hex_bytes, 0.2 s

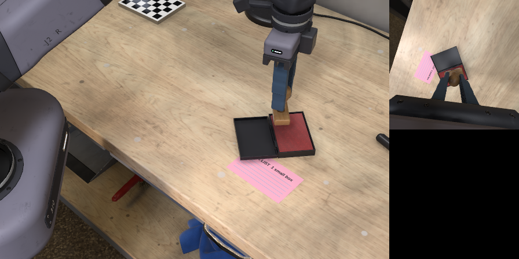R 139 662 740, 0 100 0, 42 0 91, 30. Camera 759, -3 71 71, 100 4 0

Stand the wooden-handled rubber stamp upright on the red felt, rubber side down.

7227F68C37FB807732D5D
